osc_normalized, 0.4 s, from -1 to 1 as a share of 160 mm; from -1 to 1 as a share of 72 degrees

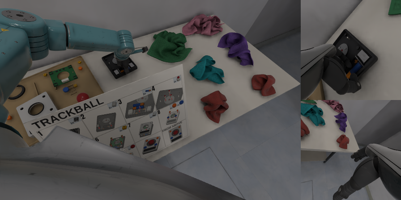R 392 -410 189, 0 0 -100, 100 0 0, 96, tips 15 -12 123, 21 106 124, 4 106 125. L 542 318 12, -19 -8 -98, -61 -78 18, 12, tips 18 -27 106, 18 -63 109, 7 -45 63. Base. Head 20 60. Camera 123 23 567, 47 17 -87, 34 -94 0

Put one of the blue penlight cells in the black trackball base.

[0.000, 0.000, 0.000, 0.000, 0.000, 0.000, -1.00, 0.000, 0.000, 0.000, 0.000, 0.000, 0.000, 0.000, 0.000, 0.000, -0.001, -0.001, 0.074, 0.000, 0.000, 0.000, 0.81, 0.001, -0.021, -0.004, 0.000, 0.000, 0.000, 0.000, 0.003, 0.012, 0.000, 0.000, 0.000, 0.000, 0.000]
